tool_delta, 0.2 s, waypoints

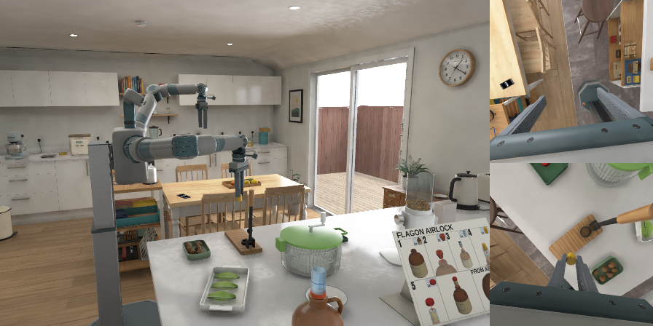R -30 432 1620, 0 100 0, -45 0 -89, 23. L -296 142 2369, 0 100 0, 36 0 -93, 128. Base. Camera 680, 0 17 99, 100 1 0

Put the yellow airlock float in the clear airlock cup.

R501500500500500500496 L500501500 B443499501
